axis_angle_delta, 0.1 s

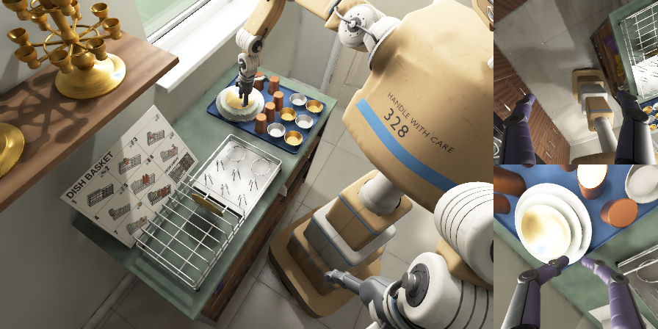R 151 -636 981, 2 -21 -98, 34 92 -19, 19, tips 0 -18 146, 0 17 146. L 440 172 1338, 0 0 -100, 0 -100 0, 126, tips 0 75 146, 0 -74 147. Base. Camera 614 93 1848, -30 -44 -85, -84 55 1

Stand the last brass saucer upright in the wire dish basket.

right position: -2.0 -1.9 -1.9; rotation: -0.53 0.44 0.72 4.1; gripper: 1.9; thumb: 0.0 0.0 0.0; index: 0.0 0.0 0.0
left position: 0.0 0.0 0.0; rotation: -0.45 -0.88 0.14 0.1
base: 0.0 0.0 0.0
